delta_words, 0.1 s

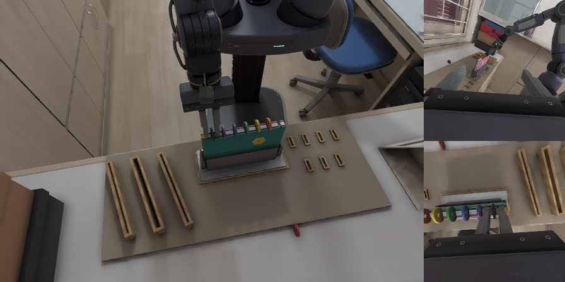R -23 502 338, 6 95 -31, -98 0 -18, 16. L 474 346 577, -89 7 -45, -44 -31 84, 110. Camera 684, -4 85 52, 100 4 0

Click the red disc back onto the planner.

R right 0 tipaway 0 L right 0 tipaway 0
